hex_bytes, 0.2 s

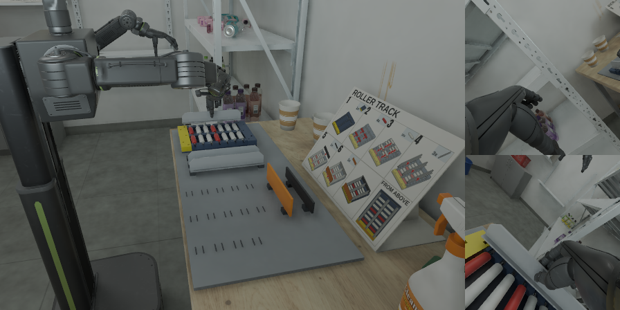R -85 461 1244, 0 100 7, -26 -7 96, 0, tips 13 35 104, 19 46 105, 5 45 106, -9 36 47, -18 35 43. L -301 260 1518, 30 95 9, -91 31 -27, 81, tips 13 10 103, 18 -89 104, 3 -90 105, -11 -90 102, -24 -88 86. Base. Camera 541, 0 46 89, 100 0 0

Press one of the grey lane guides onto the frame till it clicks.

800800800800800800FE9800800800800800800800800800800800800800800800800800800800800800000800800800800800800800800800800800800800800800800800800
